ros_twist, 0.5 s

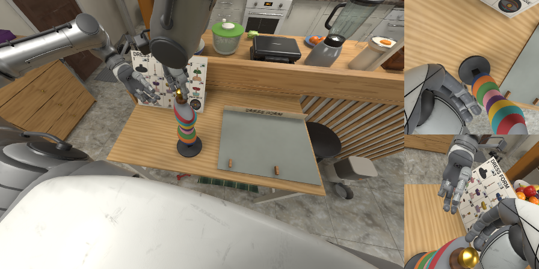R 406 190 375, -11 -14 -98, 64 75 -17, 46, tips 13 20 134, 25 81 136, 7 82 136, -11 44 71. L 431 314 300, -35 -93 -10, -7 -8 99, 27, tips 14 -24 135, 25 -68 137, 7 -66 137, -11 -43 72. Base. Camera 119 25 656, 49 16 -86, 31 -95 0

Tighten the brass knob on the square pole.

right_twist: {linear: {x: -0.001, y: -0.001, z: 0.002}, angular: {x: 0.09, y: 0.07, z: 1.54}}
right_gripper: {position: 0.045}
right_thumb: {thumb_x: 0.000, thumb_y: 0.000, thumb_z: 0.000}
right_index: {index_x: 0.000, index_y: 0.000, index_z: 0.000}
right_middle: {middle_x: 0.000, middle_y: 0.000, middle_z: 0.000}
right_ring: {ring_x: 0.000, ring_y: 0.000, ring_z: 0.000}
left_twist: {linear: {x: 0.002, y: -0.001, z: 0.000}, angular: {x: 0.00, y: 0.00, z: 0.00}}
left_gripper: {position: 0.027}
left_thumb: {thumb_x: 0.000, thumb_y: 0.000, thumb_z: 0.000}
left_index: {index_x: 0.000, index_y: 0.000, index_z: 0.000}
left_middle: {middle_x: 0.000, middle_y: 0.000, middle_z: 0.000}
left_ring: {ring_x: 0.000, ring_y: 0.000, ring_z: 0.000}
cmd_vel: {linear: {x: 0.000, y: 0.000}, angular: {z: 0.000}}
